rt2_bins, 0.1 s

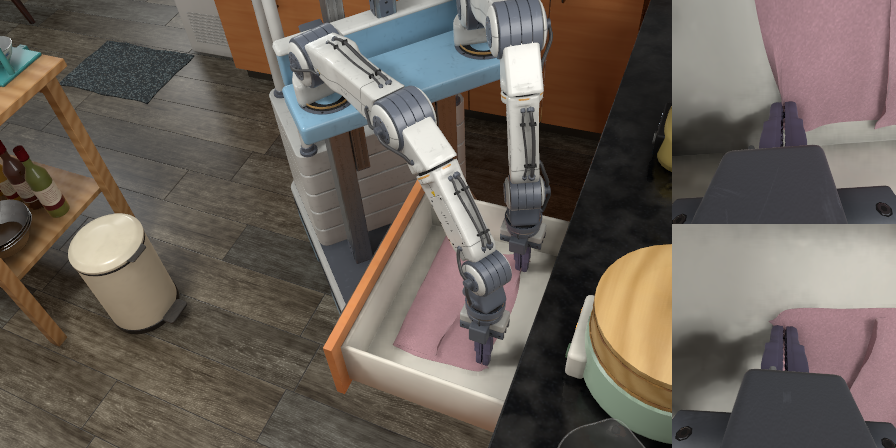R 843 -97 715, 7 -6 -100, -71 -70 -1, 2. L 676 75 715, -6 6 -100, -71 -71 0, 2. Camera 1457 -400 1889, -67 9 -74, 31 94 -16

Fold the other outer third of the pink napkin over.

0 127 127 129 128 128 128 247 127 127 129 128 128 128 248
